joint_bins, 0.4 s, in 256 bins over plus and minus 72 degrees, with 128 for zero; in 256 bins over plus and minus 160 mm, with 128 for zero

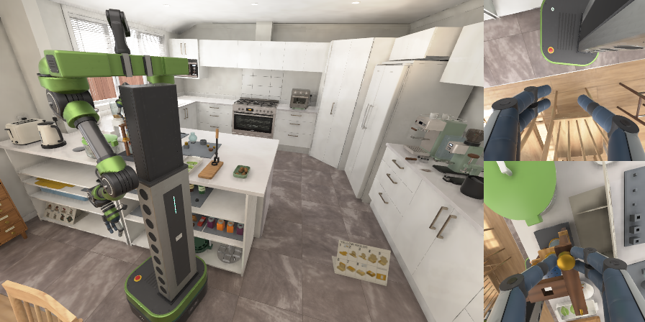R joints 17 74 25 39 -111 78, 758 -363 1229, 0 0 -100, 10 -100 0, 20, tips 0 -18 145, 12 18 146, -12 19 147. L joints -4 -51 116 3 -105 4, 37 219 841, 0 0 -100, -100 0 0, 40, tips 0 29 145, 12 -28 146, -12 -28 146. Torso joints 767. Base. Camera -915 584 1675, 44 -78 -44, -86 -51 4

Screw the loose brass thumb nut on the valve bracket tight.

129 109 166 132 139 173 3 128 145 117 128 115 122 128 114 122 128 128 128 128 128 128 81 128 128 128 128 128 128 128 128 128 128 128 128 128
